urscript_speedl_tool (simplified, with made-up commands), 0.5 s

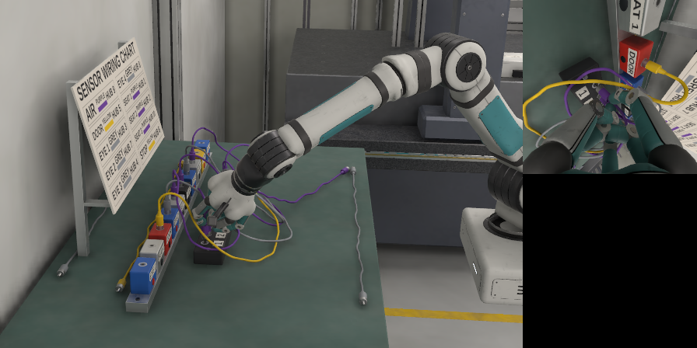R -99 657 1490, -50 74 46, -11 -58 81, 22, tips 0 23 110, 9 -2 144, -16 -18 81, -5 9 144, -23 -7 146. Base. Camera 738, 1 35 94, 100 -2 0

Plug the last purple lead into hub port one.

speedl(in_tool([-0.006, -0.008, 0.008, 0.00, 0.00, 0.00]), a=5)
rq_move(223)
set_thumb([0.000, 0.000, 0.000])
set_index([0.000, 0.000, 0.000])
set_middle([0.000, 0.000, 0.000])
set_ring([0.000, 0.000, 0.000])
set_little([0.000, 0.000, 0.000])
set_base([0.000, 0.000, 0.000])
